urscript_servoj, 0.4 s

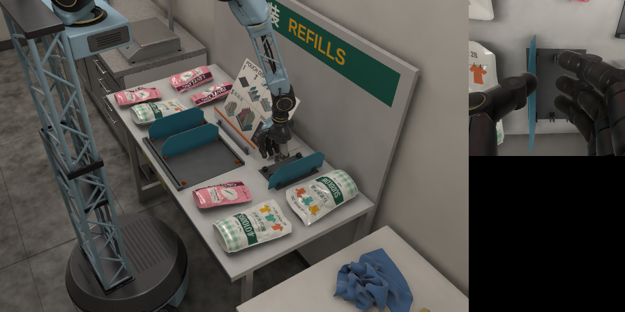R joints 52 76 9 86 -18 22 -117, 535 -464 169, 0 7 -100, 9 99 7, 20, tips 0 -23 176, 30 20 178, 0 20 178, -30 21 178. Torso joints 989. Camera -361 -1431 1301, 44 61 -66, 81 -59 0
servoj([0.9039, 1.3295, 0.1547, 1.5068, -0.3055, 0.3775, -2.0504])
rq_move(222)
set_thumb([0.000, -0.023, 0.176])
set_index([0.030, 0.020, 0.178])
set_middle([0.000, 0.020, 0.178])
set_ring([-0.030, 0.021, 0.178])
set_torso([0.989])

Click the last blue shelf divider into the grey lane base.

servoj([0.8464, 1.4379, 0.1933, 1.2226, -0.2936, 0.5462, -2.0352])
set_thumb([0.000, -0.023, 0.175])
set_index([0.030, 0.021, 0.178])
